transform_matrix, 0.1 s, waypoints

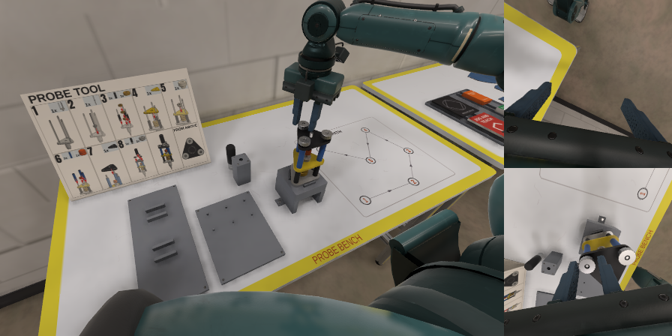R 463 -346 1040, 0 0 -100, -88 -47 0, 31. L 278 360 967, 0 0 -100, -29 96 0, 110. Base. Head -26 46. Camera 102 -35 1357, 63 -30 -72, -43 -90 0
right matrix: 0.470 -0.883 0.002 0.463 -0.883 -0.470 -0.002 -0.346 0.003 -0.001 -1.000 1.040; gripper: 0.031
left matrix: -0.957 -0.290 0.000 0.278 -0.290 0.957 -0.005 0.360 0.001 -0.005 -1.000 0.967; gripper: 0.110
base: 0.000 0.000 0.000
head: -0.450 0.798

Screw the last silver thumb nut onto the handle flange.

right matrix: 0.963 -0.269 0.002 0.464 -0.269 -0.963 0.000 -0.347 0.002 -0.001 -1.000 1.040
left matrix: -0.960 -0.281 0.000 0.278 -0.281 0.960 -0.003 0.361 0.001 -0.003 -1.000 0.968
head: -0.453 0.798
